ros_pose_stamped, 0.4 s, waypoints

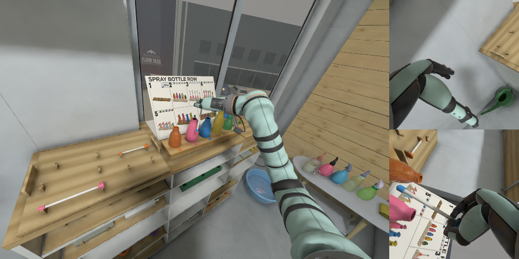R 601 -331 219, 86 -19 -46, 32 93 21, 0, tips 15 30 91, 16 44 92, 5 37 56. L 410 372 336, 0 0 -100, -100 0 0, 81, tips 13 10 103, 18 -89 104, 3 -90 105. Base. Head -31 19. Camera 225 -48 415, 68 -49 -54, -50 -85 15
right_pose: {position: {x: 0.6010, y: -0.3309, z: 0.2193}, orientation: {x: 0.192, y: 0.834, z: 0.004, w: 0.517}}
right_gripper: {position: 0.0000}
right_thumb: {thumb_x: 0.0147, thumb_y: 0.0300, thumb_z: 0.0907}
right_index: {index_x: 0.0161, index_y: 0.0442, index_z: 0.0920}
right_middle: {middle_x: 0.0055, middle_y: 0.0374, middle_z: 0.0558}
left_pose: {position: {x: 0.4104, y: 0.3723, z: 0.3358}, orientation: {x: -0.706, y: 0.708, z: -0.001, w: 0.001}}
left_gripper: {position: 0.0806}
left_thumb: {thumb_x: 0.0127, thumb_y: 0.0104, thumb_z: 0.1033}
left_index: {index_x: 0.0178, index_y: -0.0891, index_z: 0.1043}
left_middle: {middle_x: 0.0034, middle_y: -0.0895, middle_z: 0.1052}
base: {forward: 0.0000, left: 0.0000, turn_left: 0.000}
head: {pan: -0.548, tilt: 0.337}

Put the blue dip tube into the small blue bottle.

right_pose: {position: {x: 0.6512, y: -0.4195, z: 0.2464}, orientation: {x: 0.066, y: 0.783, z: -0.013, w: 0.619}}
right_thumb: {thumb_x: 0.0154, thumb_y: 0.0337, thumb_z: 0.0894}
right_index: {index_x: 0.0170, index_y: 0.0413, index_z: 0.0909}
left_pose: {position: {x: 0.4110, y: 0.3720, z: 0.3356}, orientation: {x: -0.706, y: 0.708, z: 0.000, w: 0.002}}
base: {forward: -0.0001, left: 0.0000, turn_left: 0.000}
